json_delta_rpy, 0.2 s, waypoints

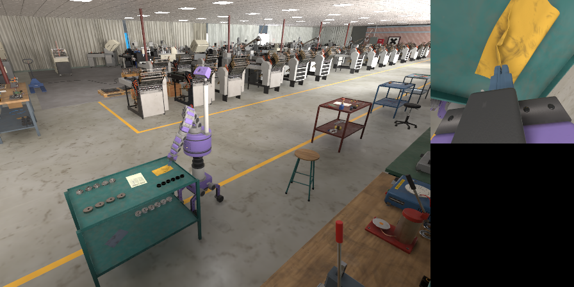R 483 134 50, 30 -27 -91, 66 -63 41, 1. Base. Camera 1508 1947 1256, -61 -66 -43, -73 68 0

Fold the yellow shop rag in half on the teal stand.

{"arm": {"position": {"x": -8.2, "y": 8.2, "z": -3.2}, "rotation": {"roll": -4.5, "pitch": -5.4, "yaw": 0.2}, "grip": 0.00}, "base": {"forward": -0.1, "left": -0.1, "turn_left": 0.0}}
